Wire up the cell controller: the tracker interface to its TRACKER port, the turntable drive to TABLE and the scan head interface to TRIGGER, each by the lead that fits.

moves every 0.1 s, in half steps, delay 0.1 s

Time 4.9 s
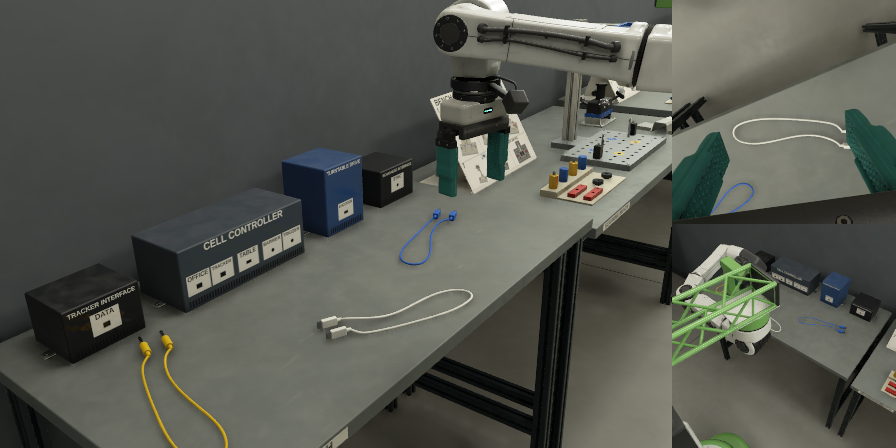C523 R544589479500600500419500441094e611539430

hold
B502500501
B505501502
B510503504
B516504507
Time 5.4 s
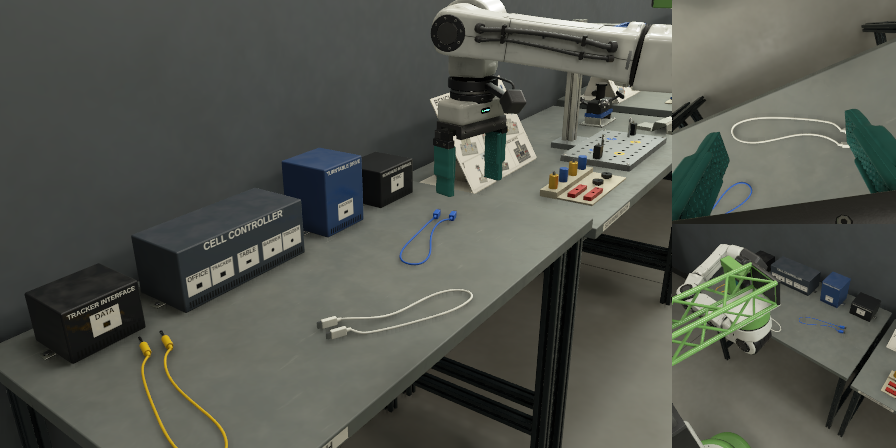C523 R542589479500600500420500440094e609539431

B521504509
B526505511
B530507513
B533508514
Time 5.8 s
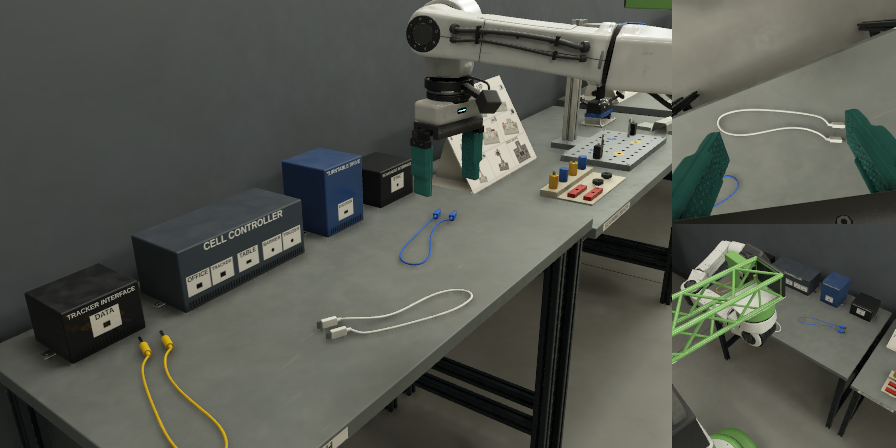C523 R532589480500600500422500438094e600539435

B536508516
B539509517
R500500500 B541510517
B542510518
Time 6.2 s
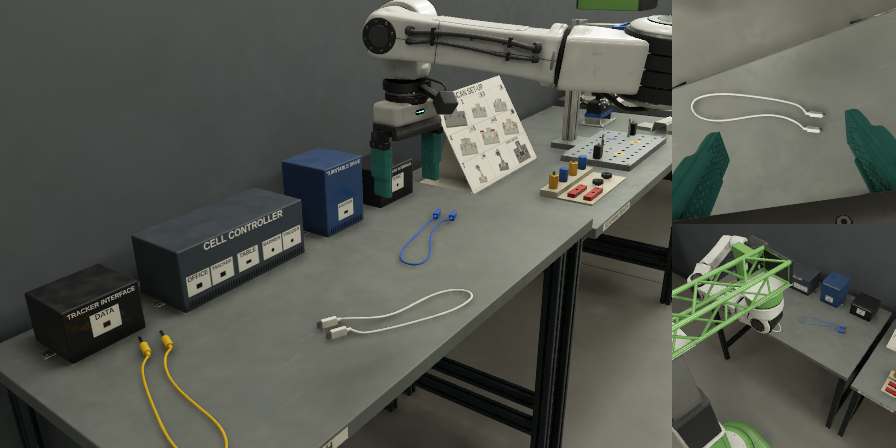C523 R516589482500600500425500434094e586539440

B542509518
B541509518
B540510517
B539509516
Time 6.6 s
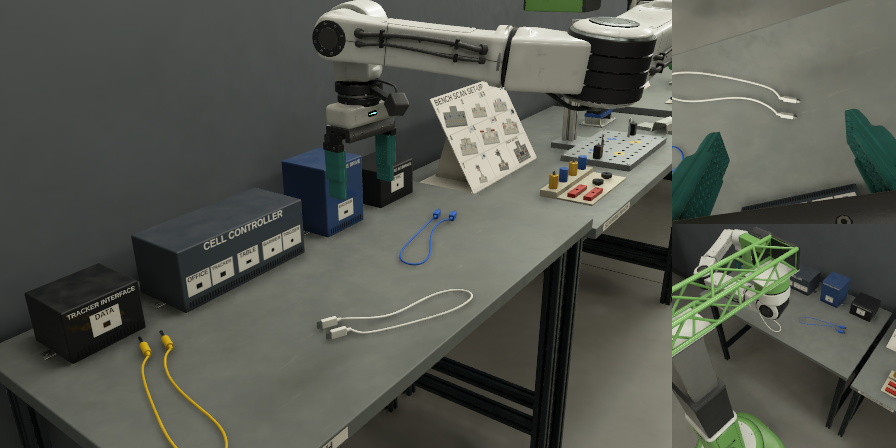C523 R499589482500600500429500430094e572539444

B536508516
B533507514
B529507512
B525506511
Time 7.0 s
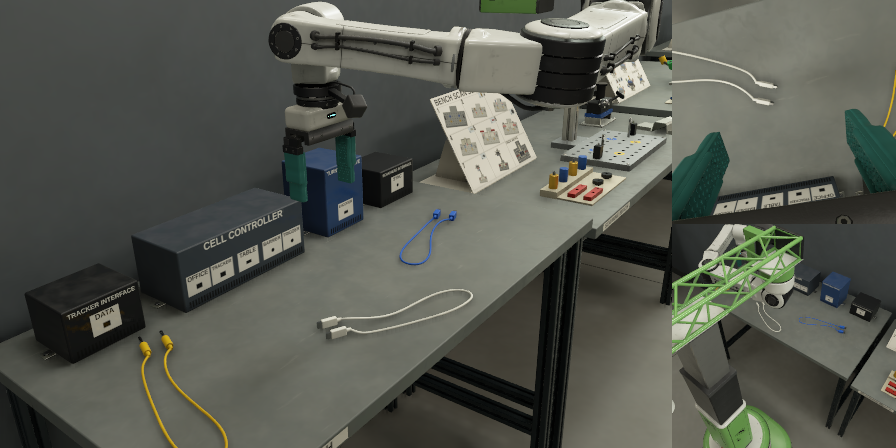C523 R485589482500600500432500427094e560539447

B520504509
B515503506
B510502504
B505501502
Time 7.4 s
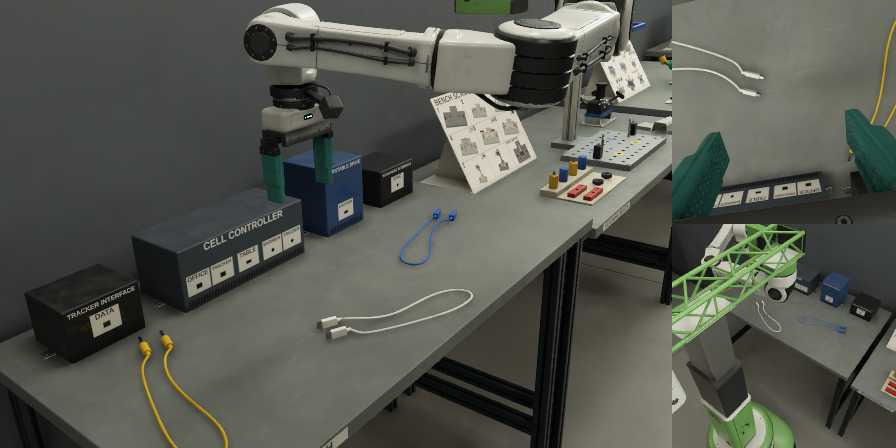C523 R479589482500600500434500425094e554539449

hold
hold
E499500
E486505
E461514
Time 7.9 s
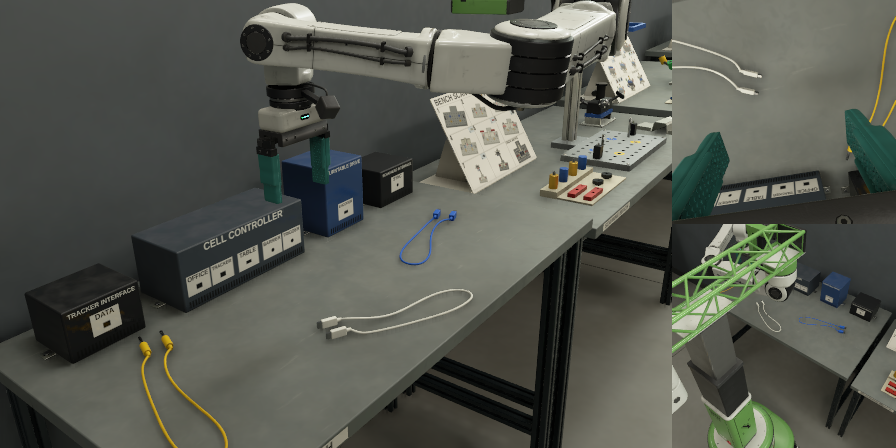C523 R479589482500600500434500425094e554539449

E435524
E423528
E433524
hold
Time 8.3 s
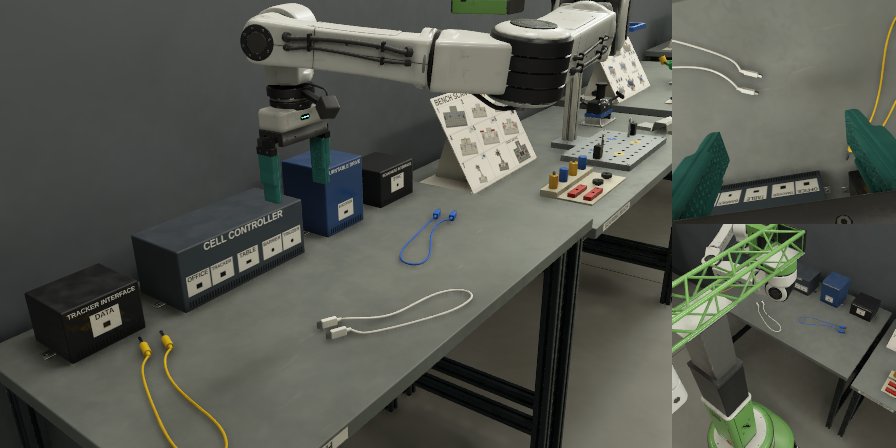C523 R479589482500600500434500425094e554539449

hold
hold
hold
hold
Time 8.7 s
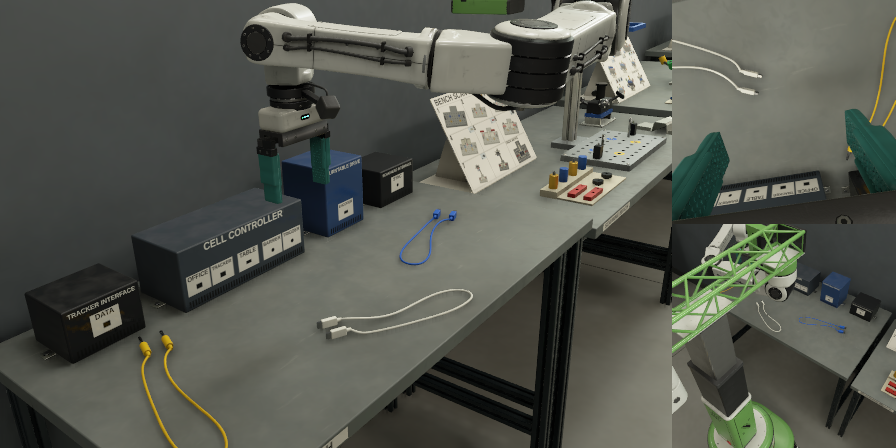C523 R479589482500600500434500425094e554539449

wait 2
R501500503
R498508515500504500500
R495522539500510500500
R492538573500518500500
R495554607500524500500
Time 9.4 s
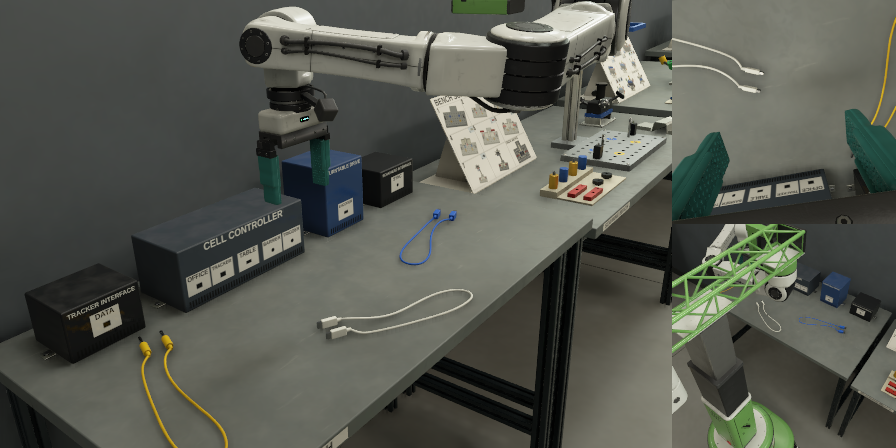C523 R478592488500600500430500429094e550542452

R501568639502532501500
R513576668503540502500
R532582692505546503500
R555584708510548504500
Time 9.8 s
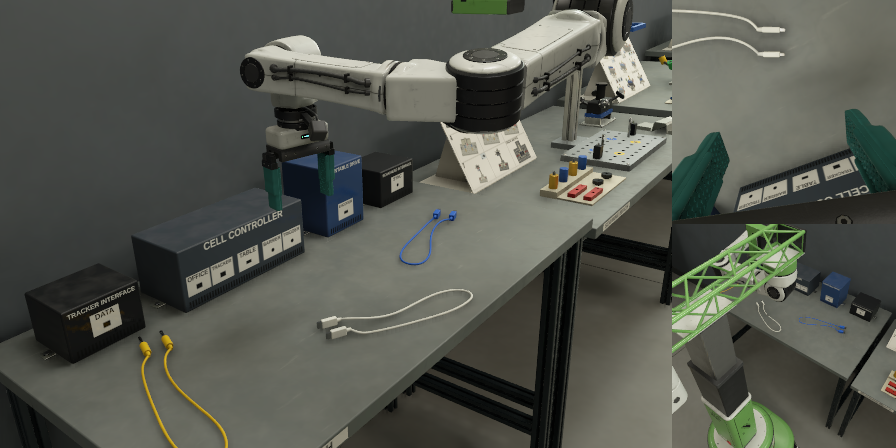C523 R480607520499600501414500449094e537554464

R582582718512552503500
R608574717514554504500
R633564710517554503500
R652552691518554502500
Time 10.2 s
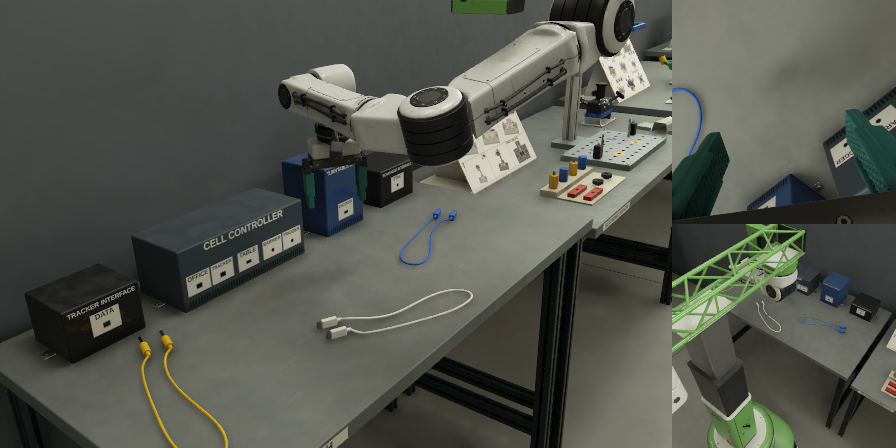C523 R499625566499599510401501486094e527571485

R665540666519550500500
R668530639522546499500
R660518611521540497500
R643510584518534494500
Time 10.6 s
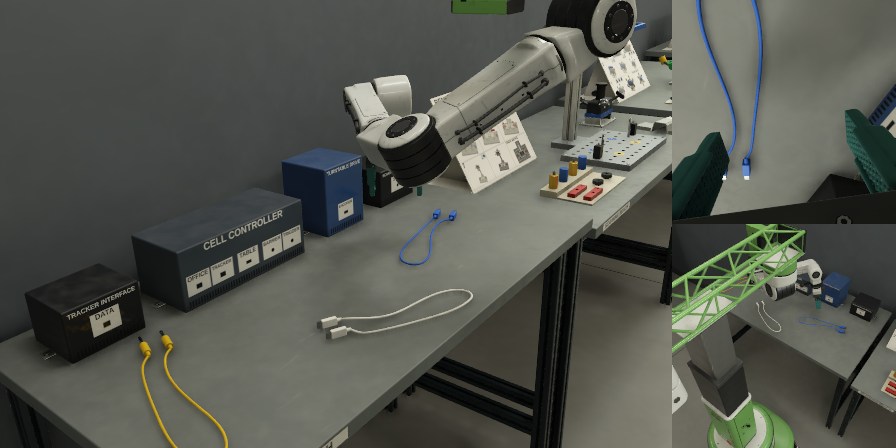C523 R535633600506597523403500523094e526584506

R619504559515526495500
R586500539511518497500
R548498521508510498500
R519500507504504498500
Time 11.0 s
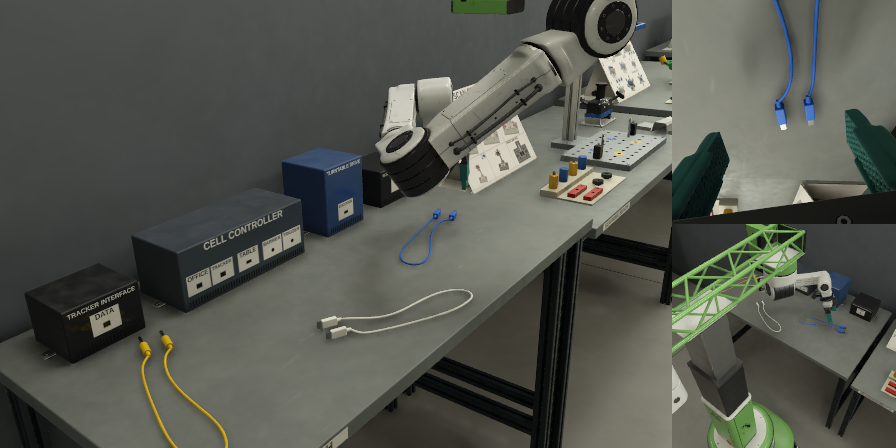C523 R558634611513594531408500539094e528590515

R504500500
hold
hold
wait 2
R499502502498500499460
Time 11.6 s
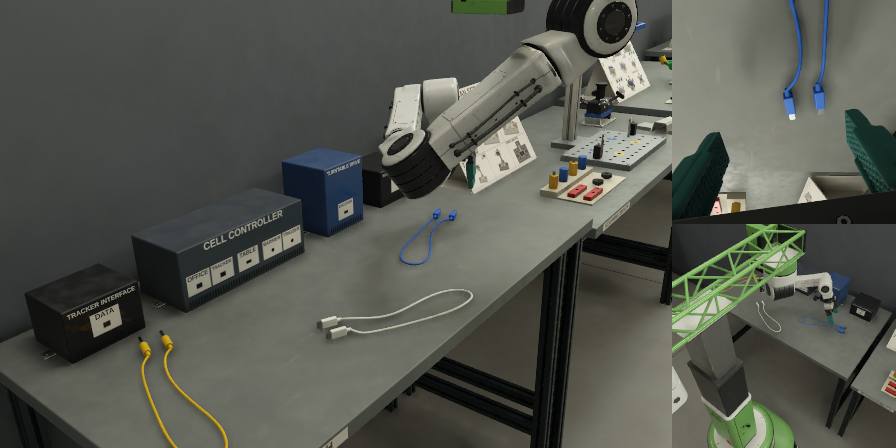C523 R559634612514594532408500540094e528591515

R500506504498500496460
R502512508497500493460
R504516512496500491500
R504520517496500488500
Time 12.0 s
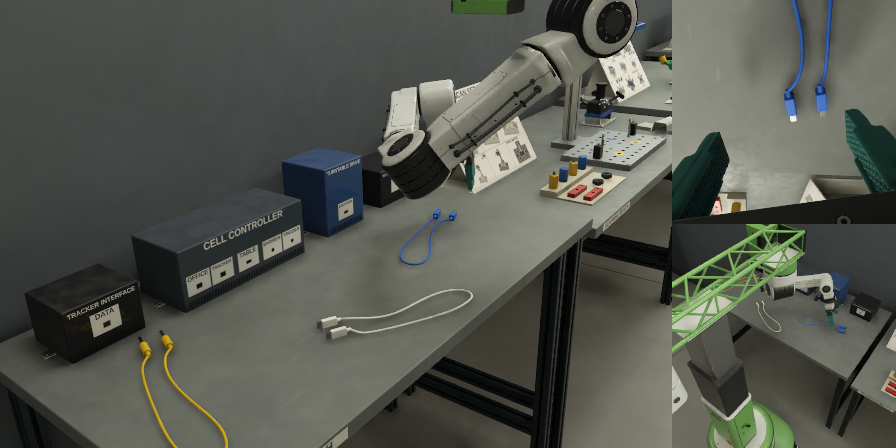C523 R559636614518594529409505540087e528592517

R505524519494500487460
R503526518494500487460
R505526519494500487460
R505526519495500485460
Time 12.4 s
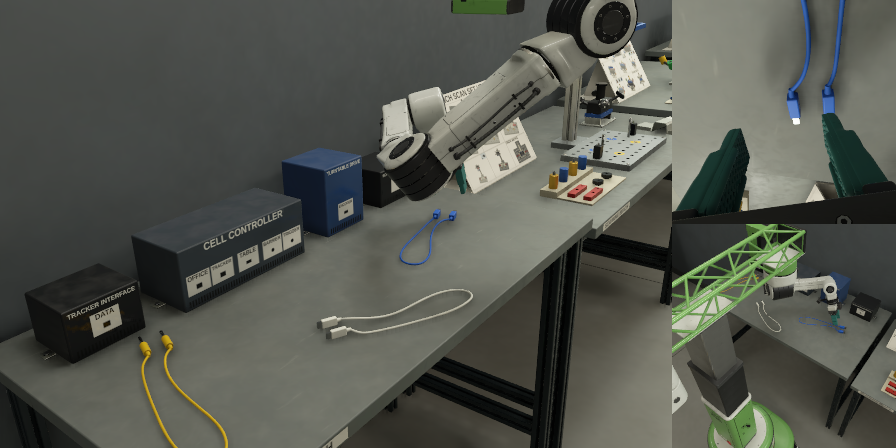C523 R560642618528593525410516540051e530594522

R505526519495500485468
R503524518494500487500
R505524519494500487500
R503524518494500487500
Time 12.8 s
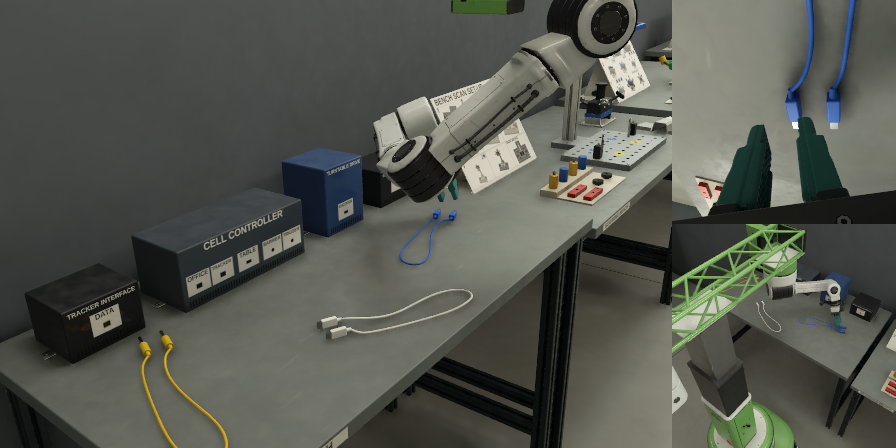C523 R561647622538590521412528539019e532597527

R503524518494500487500
R504526517496500488500
R503528514496500491500
R502524508497500493500
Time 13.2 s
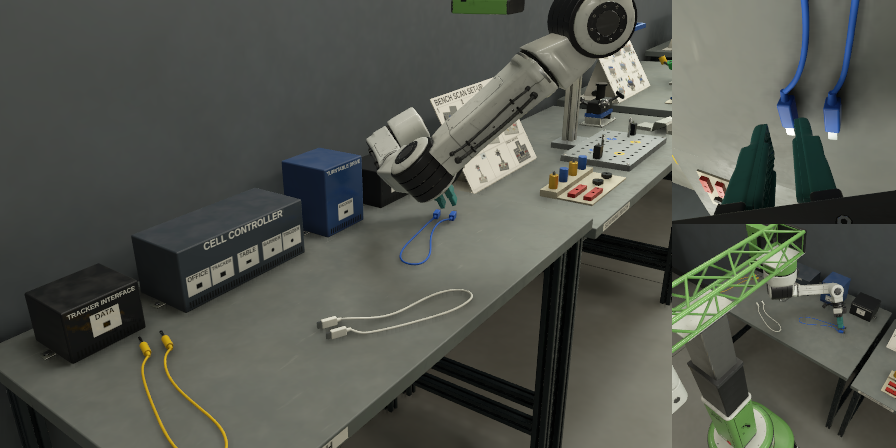C523 R562653625546587517415537538019e534599533

R501522506e503502507
R501516503
R500510500
R500512500
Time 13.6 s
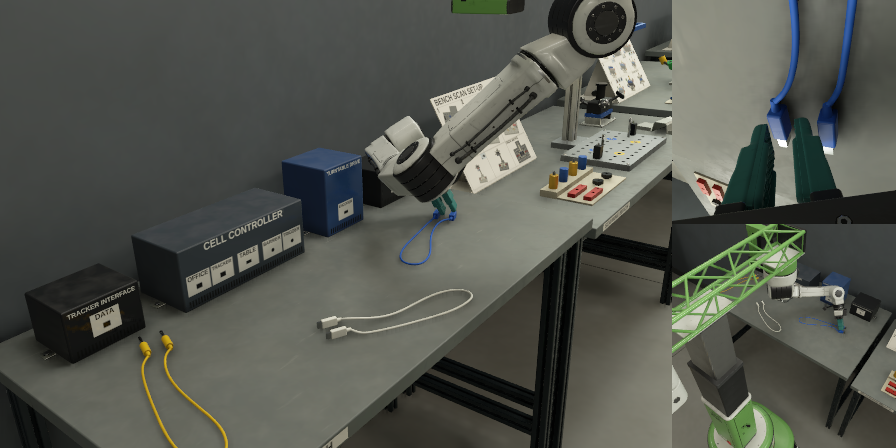C523 R562657626547587516416539537019e534600534

R501514498
R507508497
R509504496500500500500
R512506496
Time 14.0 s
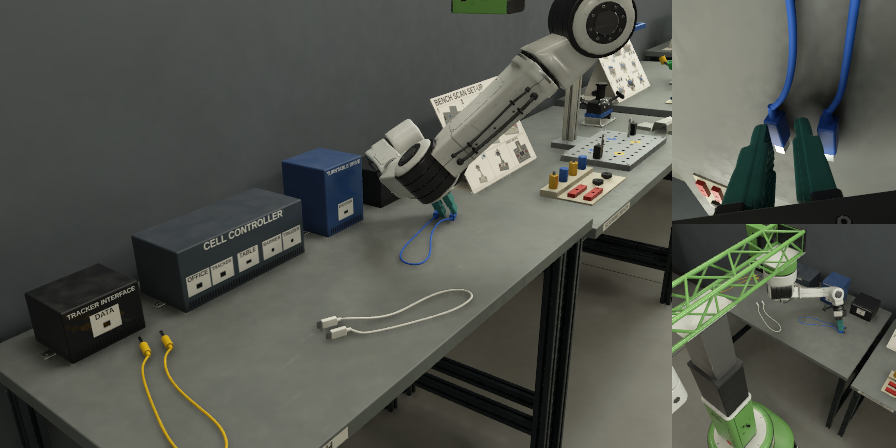C523 R563658626547587517416539537020e535600534

R513508494500500500495
R512510496
R508510495
hold
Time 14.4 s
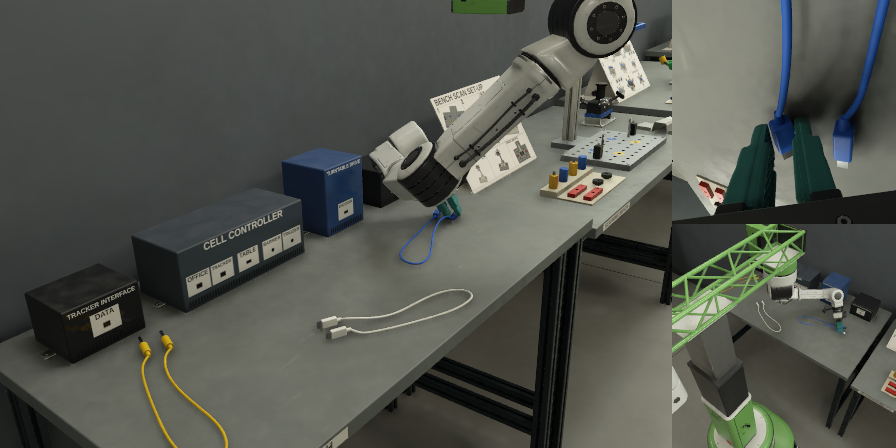C523 R565659625548586516416539537016e536602533

R503502499501500503497
R504504498505500515500
R505506496510500525500
R503508495513500532500
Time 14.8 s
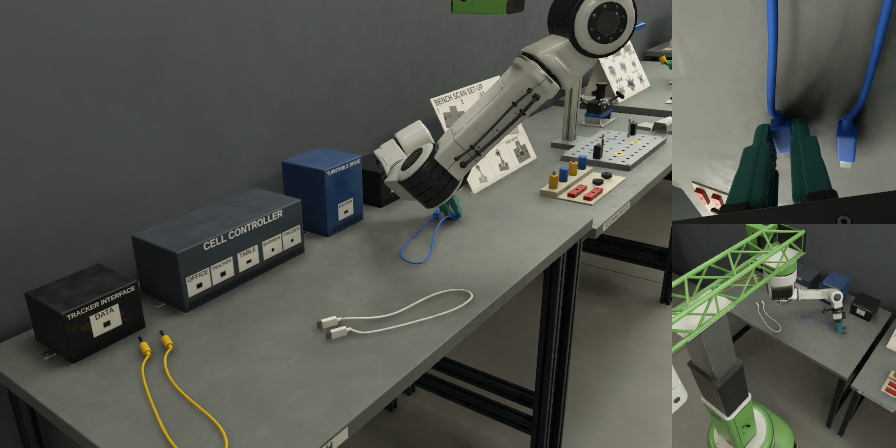C523 R565660624539590520412529539016e536602530

R501510494514500535500
R499510494512500533500e494494480
R499510494512500531500e495496485
R499508497507500519500e499498490
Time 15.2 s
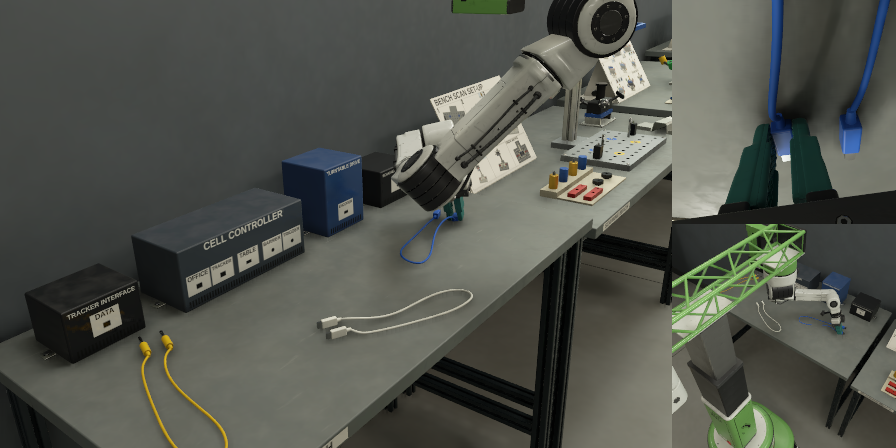C523 R566661624516594531408503540016e535601526

hold
R499506497499500502492
R499506497499500502492
R499504497498500499492
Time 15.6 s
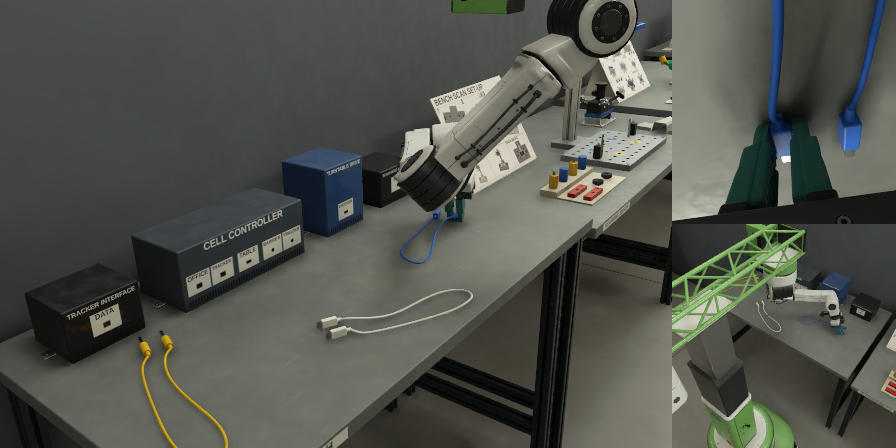C523 R566661624513594532408499540016e535601525

hold
hold
R498504499499500502500
hold
hold
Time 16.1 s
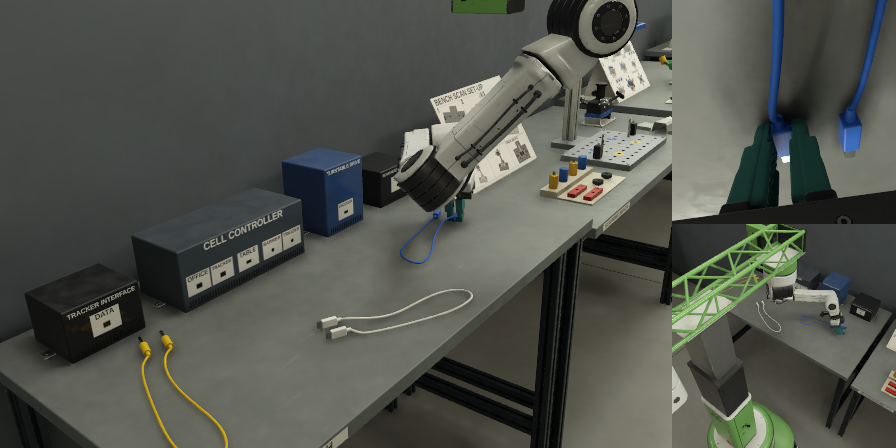C523 R566661624514594532408500540015e535601525

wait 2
R499496497
R499484497
R498464499
R495452497500498500500
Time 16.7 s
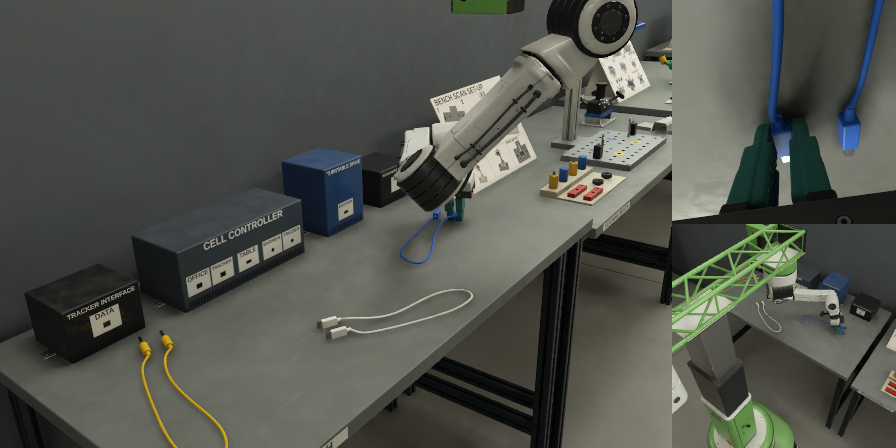C523 R565659623514594532408500540015e534600525

R481448486500494500500
R465452473500488500500
R446466462500482500500
R430482450500476500500
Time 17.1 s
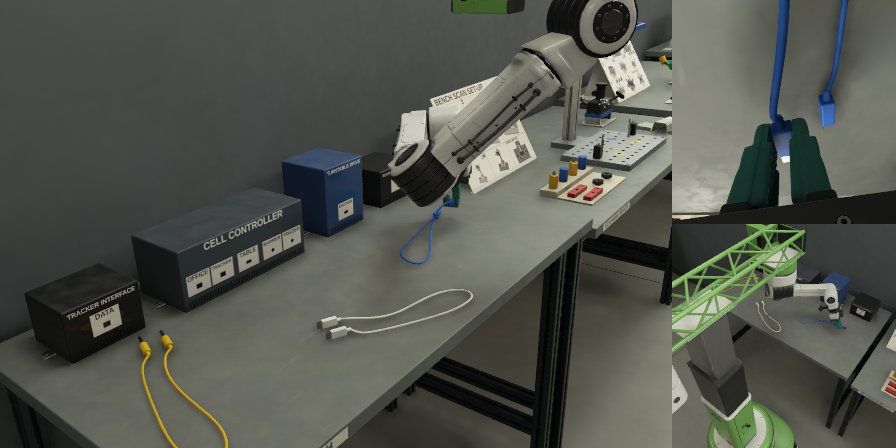C523 R560648619511594533406500534015e532596518

R421490442498474499500
R416494438498472499500
R412498436500470500500
R412498434500470500500
